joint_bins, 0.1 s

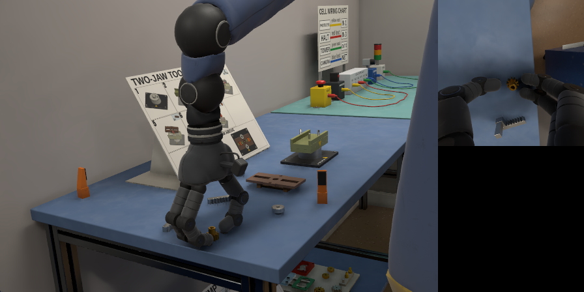R joints 106 0 -107 115 -68 7 102, 524 187 864, 0 0 -100, -20 98 0, 34, tips 0 -30 159, 15 28 160, -15 27 160. Torso joints 632. Camera -172 577 1233, 83 -50 -25, -53 -85 -7

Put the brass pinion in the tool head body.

128 128 128 128 128 128 128 56 128 128 128 128 128 128 128 128 128 128
